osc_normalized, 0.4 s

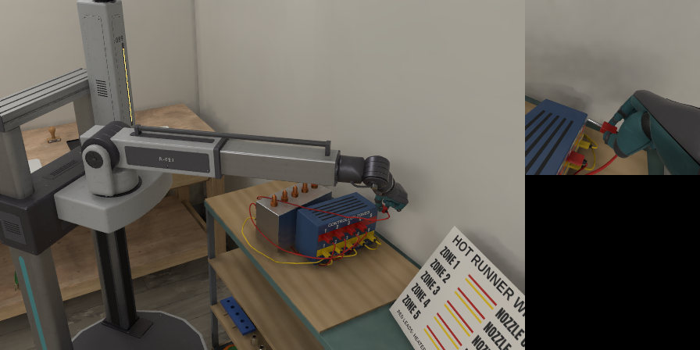R 830 267 1045, -26 21 -94, 66 75 -1, 0, tips 15 39 121, 16 63 122, 7 32 70, -8 29 64, -17 31 57. Base. Camera 1029 -1101 1884, -35 80 -48, 91 41 1

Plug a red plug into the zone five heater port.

[0.003, 0.004, -0.066, -0.001, 0.001, 0.014, 1.00, 0.000, 0.000, 0.000, 0.000, 0.000, 0.000, 0.000, 0.000, 0.000, 0.000, 0.000, 0.000, 0.000, 0.000, 0.000, 0.000, 0.000, 0.000]
